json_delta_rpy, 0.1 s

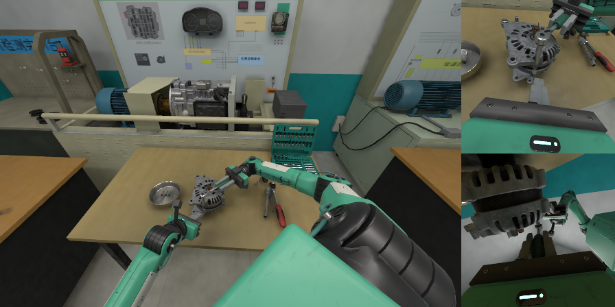R 537 -371 147, 2 100 0, -100 2 1, 21. L 508 -232 98, 32 -76 -57, -92 -39 0, 0. Camera 120 -61 734, 59 -52 -62, -67 -75 0

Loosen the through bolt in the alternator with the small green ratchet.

{"right": {"position": {"x": -5.6, "y": 1.0, "z": -0.4}, "rotation": {"roll": 0.2, "pitch": -0.3, "yaw": -3.5}, "grip": 0.00}, "left": {"position": {"x": -0.1, "y": 0.1, "z": 0.0}}}
